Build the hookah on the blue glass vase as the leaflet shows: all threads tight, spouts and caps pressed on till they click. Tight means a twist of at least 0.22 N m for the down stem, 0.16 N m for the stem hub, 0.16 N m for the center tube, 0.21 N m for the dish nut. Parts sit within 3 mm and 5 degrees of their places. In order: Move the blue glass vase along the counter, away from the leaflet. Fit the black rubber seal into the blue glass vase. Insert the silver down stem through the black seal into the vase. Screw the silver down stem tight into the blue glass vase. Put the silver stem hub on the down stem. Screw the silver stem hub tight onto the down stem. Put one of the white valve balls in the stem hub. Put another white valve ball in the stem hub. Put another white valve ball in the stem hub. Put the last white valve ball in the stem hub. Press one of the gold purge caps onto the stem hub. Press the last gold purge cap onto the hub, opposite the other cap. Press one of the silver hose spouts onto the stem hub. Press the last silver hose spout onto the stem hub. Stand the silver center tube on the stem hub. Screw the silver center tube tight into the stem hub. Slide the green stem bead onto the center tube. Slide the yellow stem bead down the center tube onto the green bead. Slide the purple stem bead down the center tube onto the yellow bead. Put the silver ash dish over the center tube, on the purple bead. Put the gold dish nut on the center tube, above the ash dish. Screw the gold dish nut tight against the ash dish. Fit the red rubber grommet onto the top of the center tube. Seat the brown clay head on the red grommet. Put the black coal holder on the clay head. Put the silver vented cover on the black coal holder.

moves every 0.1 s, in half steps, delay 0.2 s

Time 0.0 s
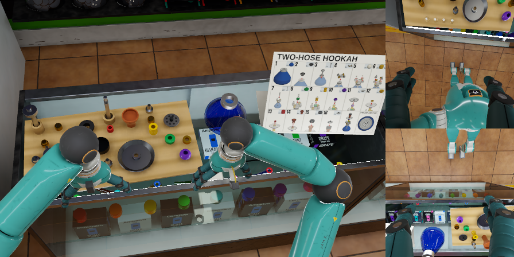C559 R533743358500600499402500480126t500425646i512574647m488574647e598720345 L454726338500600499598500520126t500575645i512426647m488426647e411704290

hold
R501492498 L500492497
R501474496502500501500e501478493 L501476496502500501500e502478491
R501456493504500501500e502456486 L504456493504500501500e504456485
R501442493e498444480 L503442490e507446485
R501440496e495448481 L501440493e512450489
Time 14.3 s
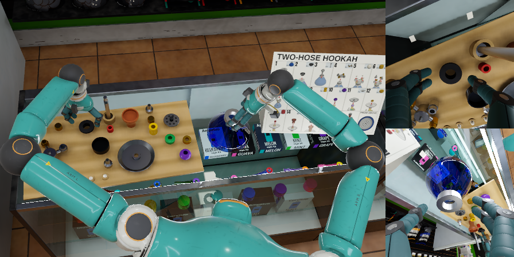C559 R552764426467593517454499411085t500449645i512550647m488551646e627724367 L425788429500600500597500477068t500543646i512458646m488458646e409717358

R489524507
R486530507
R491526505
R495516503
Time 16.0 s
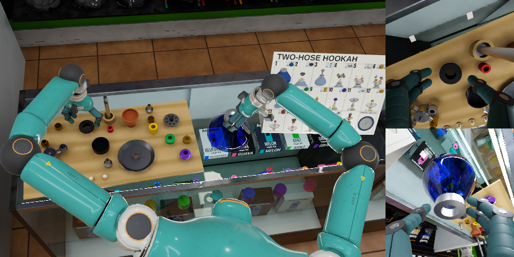C559 R550770427467593518453500412066t500456645i512539647m488538646e625727369 L425788429500600500597500477068t500543646i512458646m488458646e409717358

Rt500505500i500495500m500495500
Rt500505500i500495500m500495500
Rt500505500i500495500m500495500
Rt500505500i500499500m500501500
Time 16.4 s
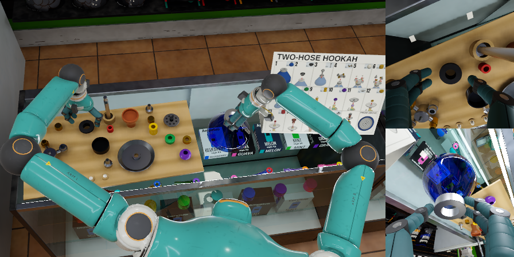C559 R550770427467593518453500412055t500462645i512534647m488533646e625727369 L425788429500600500597500477068t500543646i512458646m488458646e409717358

Rt500501500i500499500m500499500
Rt500510498i500492498m500492498
Rt500519495i500484496m500484496
Rt500525493i500479495m500479495
Rt500524493i500480495
Rt500525493i500479495m500479495
Ri500480495
Rm500480495
R500498500
R499488494502498501500
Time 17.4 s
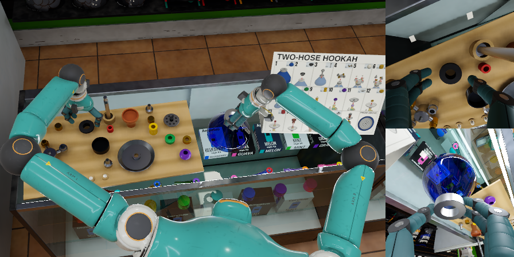C559 R550770427467593518453500412047t500466645i512531646m488530646e625728369 L425787429500600500597500477068t500543646i512458646m488458646e409717358

R500478484502496501500
R497478463500492500500
R495482444502488501500
R492488434502486501500
R495486431499488502500e526492485
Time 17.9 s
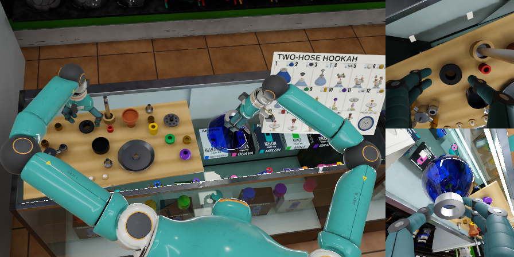C559 R550769424467593517455500411047t500466645i512530646m488530647e627727368 L425788430500600500597500477068t500543646i512458646m488458646e409717358

R497486435497488500500e524490484
R496488439499488502500e521492487
R497494453499490502500e516498490
R499498470499494502500i500482495m500479493e511502493
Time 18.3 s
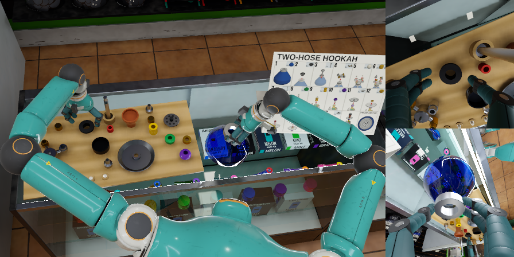C559 R548768410466593514464501407046t500467645i512529646m488530647e632726365 L425787429500600500597500477068t500543646i512458646m488458646e409717358

R500502487e505504497
R499508494499498502500e503506500
R499508494e502506501
Re502504501
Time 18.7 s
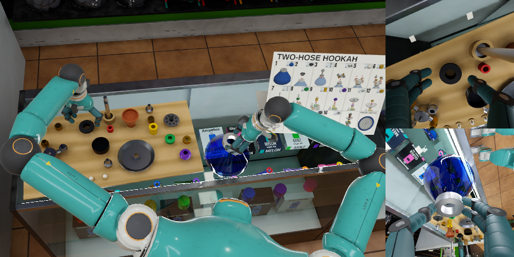C559 R548768403465593513468501405046t500467645i512528646m488530647e635726363 L425787429500600500597500477068t500543646i512458646m488458646e409717358

hold
Rt500525492i500485496
R500516497t500519495i500489498m500484496
Rt500507499i500496499m500495499
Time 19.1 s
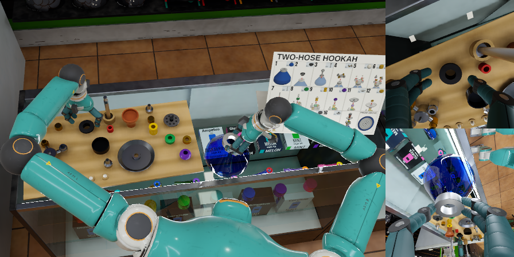C559 R548769403464592512469501405046t500466645i512528646m488530647e635727363 L425788429500600500597500477068t500543646i512458646m488458646e409717358

R500514497t500499500i500501500m500501500
Rt500498500i500502500m500502500
Rt500497500i500503500m500503500
Rt500497500i500504500m500504500
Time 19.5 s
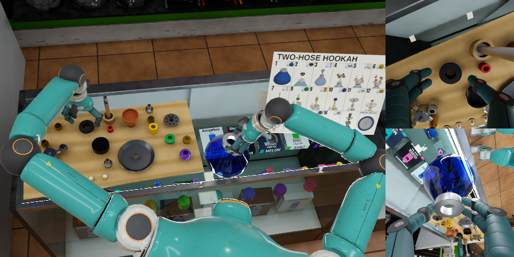C559 R548769403464592512469501405048t500465645i512528646m488531647e635727363 L425788429500600500597500477068t500543646i512458646m488458646e409717358

Rt500488500i500515500m500513500
Rt500481500i500522501m500520500
Rt500475500i500526501m500526500
Rt500474500i500524501m500523500
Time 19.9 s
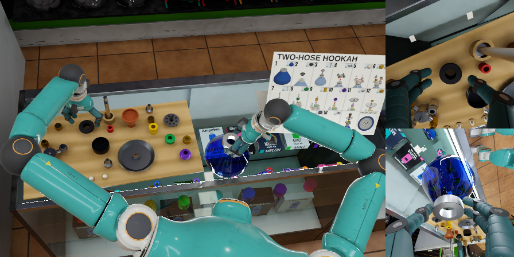C559 R548770403464593512469500405058t500460645i512534646m488536647e635728363 L425788429500600500597500477068t500543646i512458646m488458646e409717358

Rt500480500i500521500m500520500
Rt500489500
Rt500496500i500510499m500510499
Rt500498499
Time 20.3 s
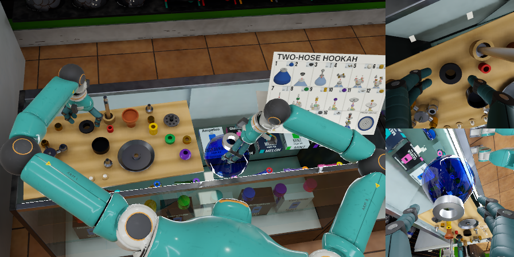C559 R548771403464593512469500405118t500430646i512564648m488564647e635728363 L425788429500600500597500477068t500543646i512458646m488458646e409717358

Rt500499500
hold
hold
hold
